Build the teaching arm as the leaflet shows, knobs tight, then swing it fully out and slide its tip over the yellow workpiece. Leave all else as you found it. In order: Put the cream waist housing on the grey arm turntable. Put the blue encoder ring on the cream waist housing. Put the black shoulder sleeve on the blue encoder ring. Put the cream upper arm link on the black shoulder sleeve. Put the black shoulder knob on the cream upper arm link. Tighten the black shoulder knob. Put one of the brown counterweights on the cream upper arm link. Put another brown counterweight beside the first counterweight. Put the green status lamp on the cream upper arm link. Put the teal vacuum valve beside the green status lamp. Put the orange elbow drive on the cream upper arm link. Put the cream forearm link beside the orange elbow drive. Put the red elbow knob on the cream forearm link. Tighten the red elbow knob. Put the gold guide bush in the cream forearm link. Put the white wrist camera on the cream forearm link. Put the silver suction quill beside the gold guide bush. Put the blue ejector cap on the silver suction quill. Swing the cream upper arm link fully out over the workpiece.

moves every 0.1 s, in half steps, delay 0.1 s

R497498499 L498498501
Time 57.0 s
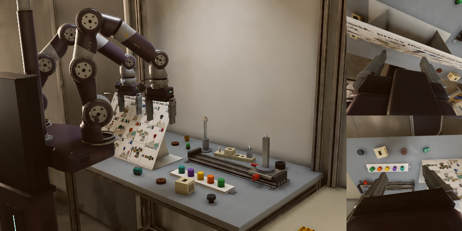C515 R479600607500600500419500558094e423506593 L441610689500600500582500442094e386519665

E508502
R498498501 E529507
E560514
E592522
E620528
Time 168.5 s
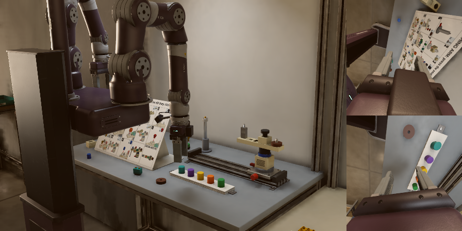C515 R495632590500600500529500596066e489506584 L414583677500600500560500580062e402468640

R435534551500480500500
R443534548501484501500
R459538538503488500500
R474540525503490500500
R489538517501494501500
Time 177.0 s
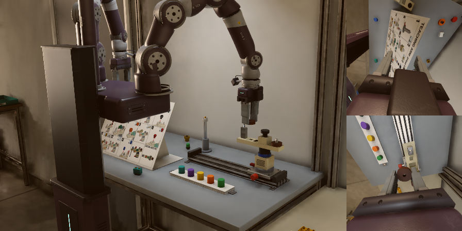C515 R565603605498600501576501564039e527487595 L431583710500600500560500580062e417469671

R588506460497522497500
R572516465499518499500
R548526475500512497500
R524534484500508497500
R508530492
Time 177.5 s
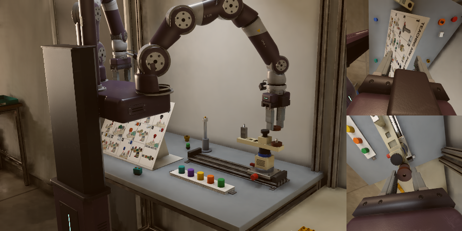C515 R584608596499600500586501551039e538498589 L431583709500600500560500580062e417469671

R500522494
R497510497
hold
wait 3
R496496499
R494496500
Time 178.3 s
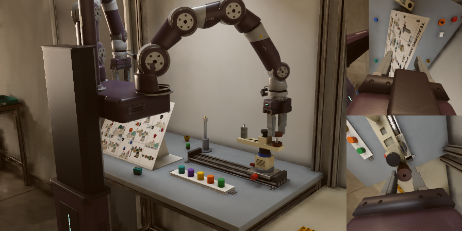C515 R585613595500600500587500550039e541502589 L431583709500600500560500580062e417469671

hold
hold
hold
R497506494
R497514489
R497516492
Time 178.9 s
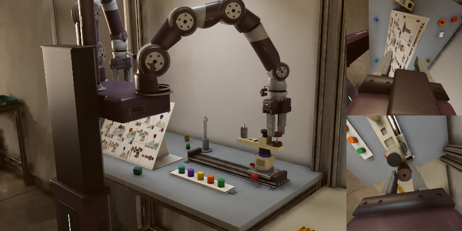C515 R584613595500600500586500550039e541502588 L431583709500600500560500580062e417469671

R496514499
R497508500
hold
hold
hold
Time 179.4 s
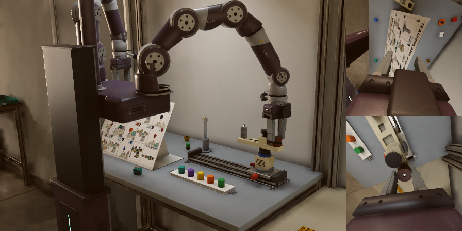C515 R584617594500600500587500550039e542504588 L431583709500600500560500580062e417469671

R494504500
R494510500500500500514
R494508500500500500510
hold
hold
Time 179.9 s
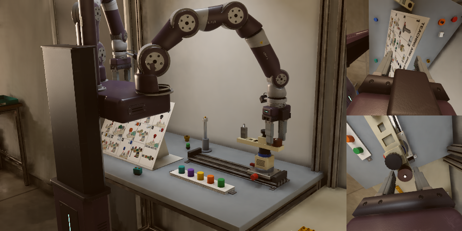C515 R584619594500600500587500550049e543505588 L431583709500600500560500580062e417469671

R497492500
R496464504
R490436513500498500500
R472428537500494500500
R455438562500492500503
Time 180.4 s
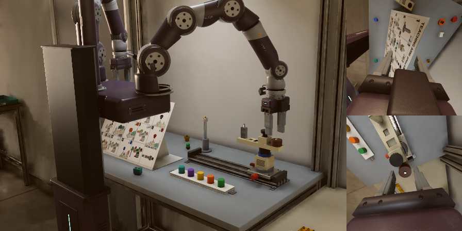C515 R583610596501600500586500551049e540500589 L431583709500600500560500580062e417469671

R442460575500490503500
R436482581500488503495
R435494588501488501500
R432496593501488501500
R431496595501486501500
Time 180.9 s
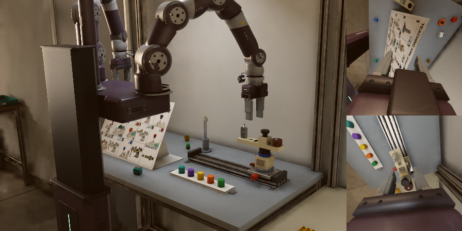C515 R567602618500600500580500559047e529490600 L431583710500600500560500580062e417469671

R431496595501486501500
R431498592501486501500
R431500589501484501503
R431498589501484501500
R429498591501484501494
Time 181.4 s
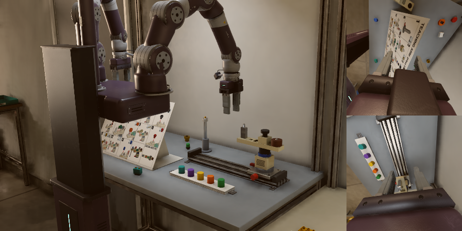C515 R548602644500600499572500570050e518489615 L431583710500600500560500580062e417469671

R428500592501484501500
R431500592501484501500
R432502588501482501500
R435502585503482500500
R436500586503484500500
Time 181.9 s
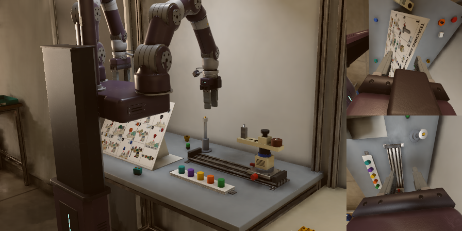C515 R530602669501600499560501580044e507492629 L431583710500600500560500580062e417469671

R436502589501486501503
R438510591503486503500
R439522583503484503496
R445546572503486500500
R452572559503486500500
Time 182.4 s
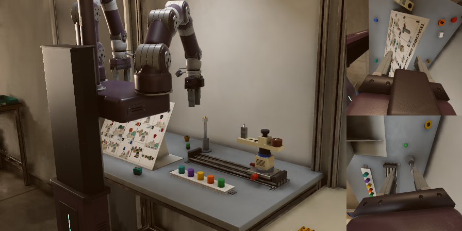C515 R513606693500600499548501588042e498501642 L430583710500600500560500580062e417469671

R468592538501486501500
R483600517503488500500
R493600504503490500500
R497596500503492500500
R499586499503494500500
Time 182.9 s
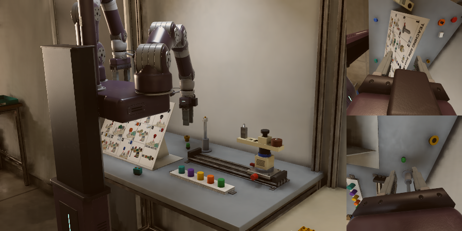C515 R507632701500600498538501592042e495524652 L431583710500600500560500580062e417469671

R499572499503494500500
R500556497
R501540496
R500520494
hold
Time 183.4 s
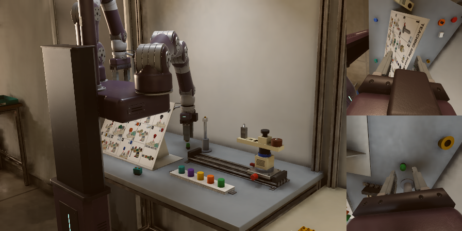C515 R507648701500600499535501594042e495540654 L430583710500600500560500580062e417469671

hold
hold
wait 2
R503500497
hold
hold
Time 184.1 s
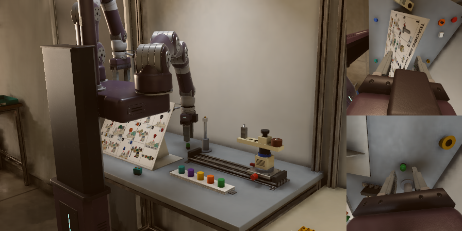C515 R507648701500600500535500594042e495540654 L430583710500600500560500580062e417469671

hold
R503514492500498500497
R504532487
R501534490
R500526497
R500514497
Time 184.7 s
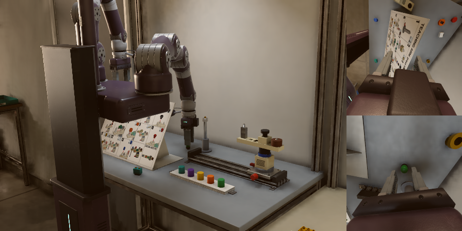C515 R508654699500600499534501594039e496545654 L430583710500600500560500580062e417469671

R500504497
hold
hold
R500498497500500500460
hold
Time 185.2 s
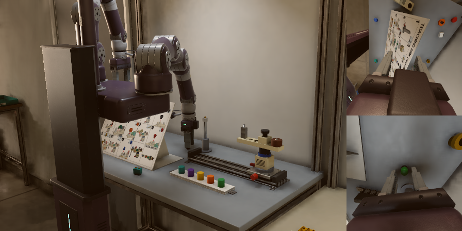C515 R508656699500600499534500594039e496547654 L430583710500600500560500580062e417469671

hold
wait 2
R500496497
R500490497
R500476497
R501462496
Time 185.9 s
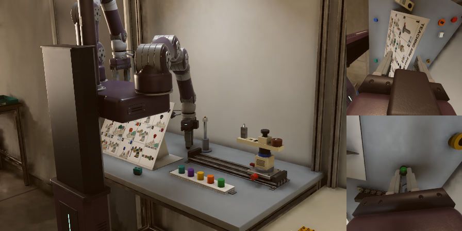C515 R508655699500600499534500594017e496547654 L430583710500600500560500580062e417469671

R501460496
R500466497
R499480499
hold
R500498497
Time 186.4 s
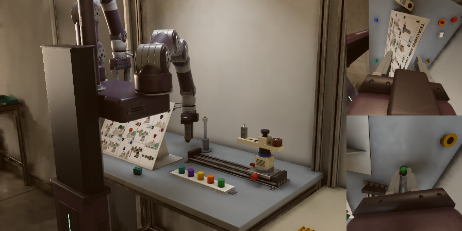C515 R508647699500600499534500594017e496538654 L430583710500600500560500580062e417469671

hold
R500492497
R499464496
R499432493
R499408493
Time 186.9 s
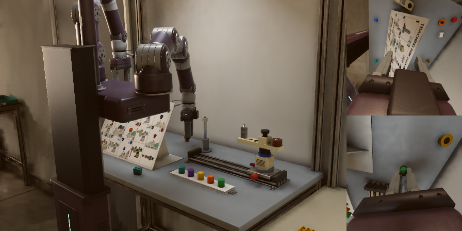C515 R508642699500600500534500594017e496535653 L431583710500600500560500580062e417469671

R503392492
R508392475
R516402450
R523424421
R527450400
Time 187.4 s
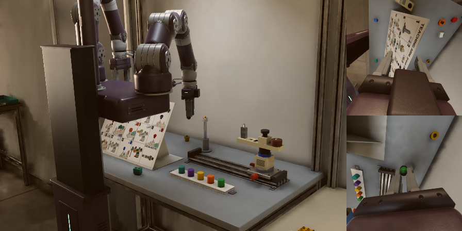C515 R510615691500600501534499594017e496510646 L430583710500600500560500580062e417469671

R534474392
R541492397
R561500414
R581502439
R595508482
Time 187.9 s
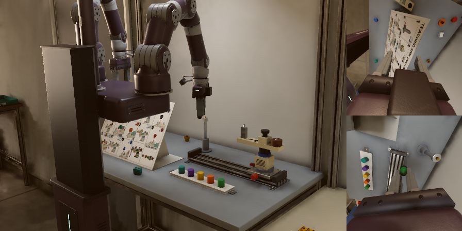C515 R523611666500600500534500594017e503496633 L430583710500600500560500580062e417469671

R598518518
R581546532
R555572530
R530582518
R510582510
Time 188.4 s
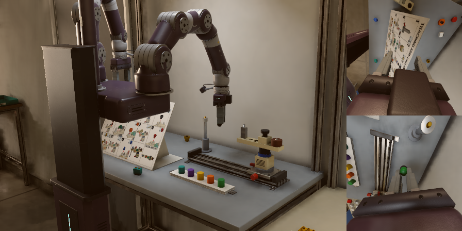C515 R544623671499600498534502594017e517510635 L431583710500600500560500580062e417469671

R501570504
R500552500
R500528500
hold
R499500499
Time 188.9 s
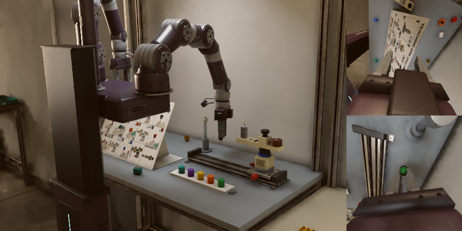C515 R544637673500600499534501594017e520524639 L431583710500600500560500580062e417469671

hold
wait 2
B496499500
B486495500
B472490501
B459486502
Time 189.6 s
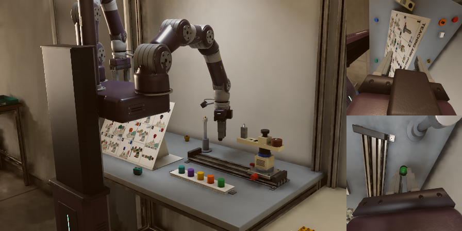C515 R543638671500600499534501594017e518524636 L430583708500600499560501580062e416469668

B452483502
B450483501
R501500499 B453484501
B462487501
B475491501
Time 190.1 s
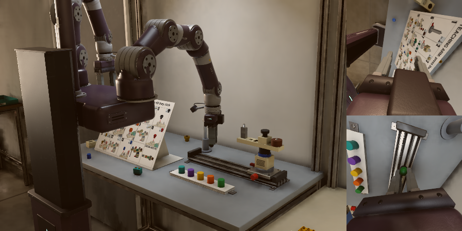C515 R530637646500600500534500594017e507524613 L416582682501600500560499580062e404469644

hold
hold
hold
hold
hold
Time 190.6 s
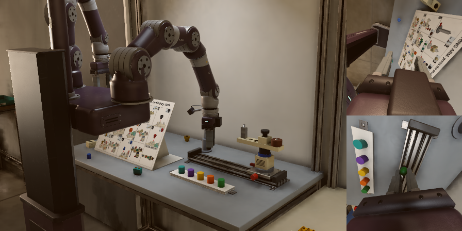C515 R529638641500600499534501594017e504524607 L415583678500600500560500580062e401469638

hold
hold
hold
hold
hold
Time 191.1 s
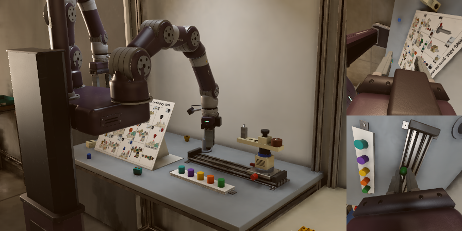C515 R528637641500600499534500594017e504524607 L414583677500600500560500580062e401469638

R480478486500492500500 L516514482500516500500
R461458474500482500500 L537532463500534500500
R448442470500470500500 L555544454501552499500
R441430466500462500500 L568550450501570499500
R439428464499456501500 L571552447500582500500
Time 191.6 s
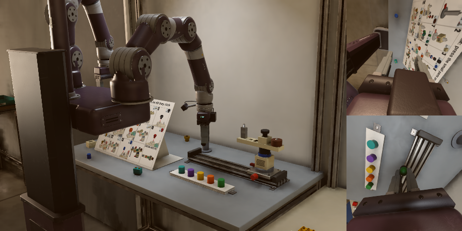C515 R521630637501600500521500598017e500514605 L422589672500600500577500564062e407471640

R442434464497456503500 L570550448499590499500
R449440469497462503500 L570550448500594497500
R455448474499468501500 L570550448500594497500
R462454479499474501500 L567548451500588497500
R469462480499482501500 L563544455497580497500
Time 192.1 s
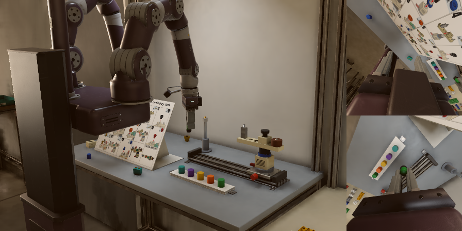C515 R507612629501600500484500599017e489495598 L441604658499600500599501485062e425481642

R473472484499488501500 L557540461497566497500
R480480489499492501500 L548536464500550497500
R489488494 L541528471500536497500
L534518478500524497500
L520510486500512497500
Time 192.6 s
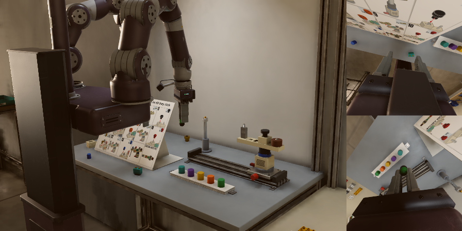C515 R501606626500600499473501596017e485488594 L456615648499600500575501434062e439490639

hold
hold
L499498499500500500500
hold
hold
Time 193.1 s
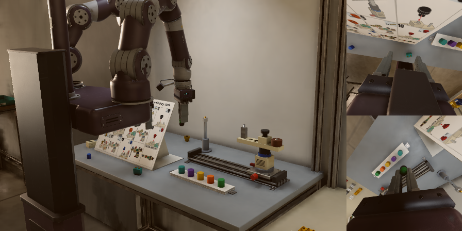C515 R501606626500600499473501596017e485488594 L459616647500600500572500430062e441492638

L499498499
hold
hold
R497496500 L496498499
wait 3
R530500482500516500500
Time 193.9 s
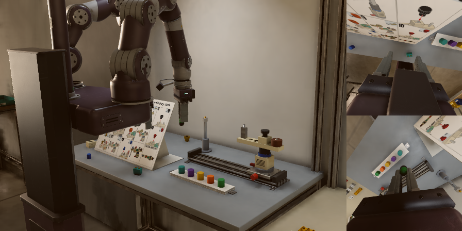C515 R501605626500600499473501596017e484488594 L458616647500600500572500430062e441492638

R564500465501534499500
R587498457501554499500
R599498453500570500500
R604498451499582499500
R604496451499590499500
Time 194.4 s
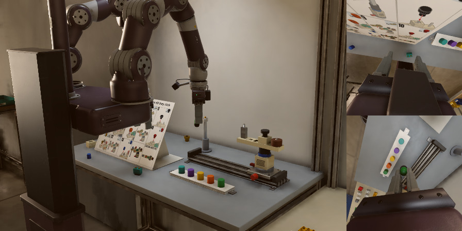C515 R518605618499600500512500599017e495489589 L458616647500600500572500430062e441492638

R602496455499594499500 L497498500
R603496465499594499500
R606496482497590497500
R606496499499584496500
R593504518500570497500
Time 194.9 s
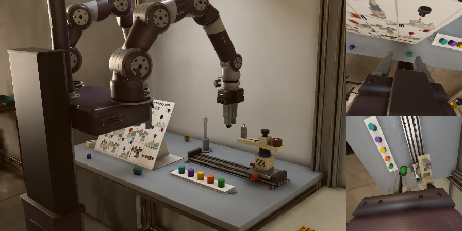C515 R547605608498600500584501555017e511495582 L458616647500600500572500430062e441492638

R572516527500554497500
R544534522500538497500
R521544510500524497500
R507538499
R499528493501504499500
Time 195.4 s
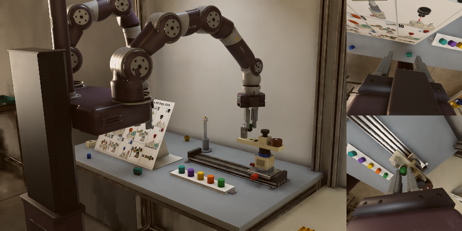C515 R565612613499600500599501511017e520509585 L458616647500600500572500430062e441492638

R496516496
hold
hold
hold
hold
R499506493
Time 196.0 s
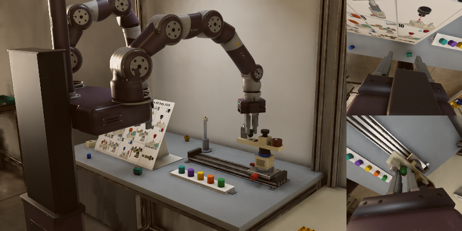C515 R565616612500600500600500510017e521512585 L458616647500600500572500430062e441492638

R500514492
R500518494
R499518499
R497510500
R497504500
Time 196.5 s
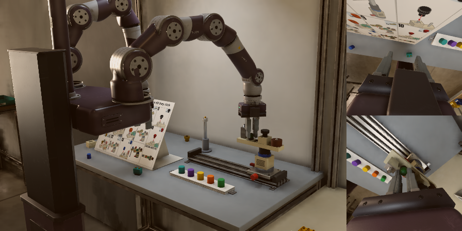C515 R565620611500600500600500509017e522514585 L458616647500600500572500430062e441492638

hold
hold
R497506500
R496510499
R496512499
R497510500
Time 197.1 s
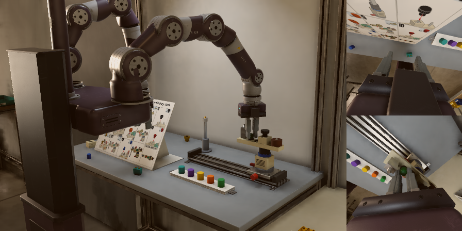C515 R565620611500600500600500510017e522514585 L458616647500600500572500430062e441492638

R497504500
R496498501
R494492500
R494490500
R494490500
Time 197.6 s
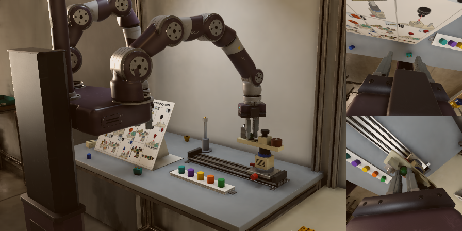C515 R565620611500600500600500510017e522514585 L459616647500600500572500430062e441492638

hold
hold
hold
R499486501
R499476501
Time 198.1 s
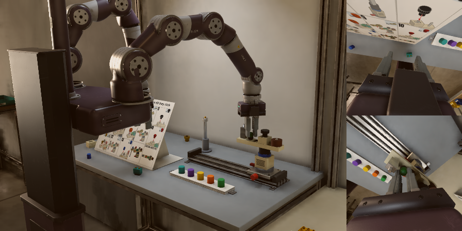C515 R565618611500600500600500510017e522513585 L458616647500600500572500430062e441492638

R497480500
hold
hold
hold
R500504497500498500500
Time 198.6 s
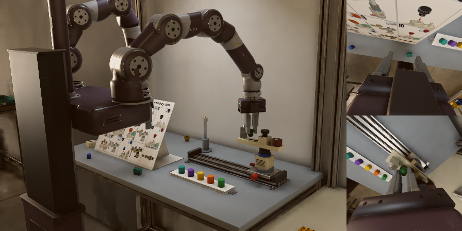C515 R565615611500600500600500510017e521511584 L458616647500600500572500430062e441492638

R500510494500496500500
R500514494
R497516497
R496516499
R494518500
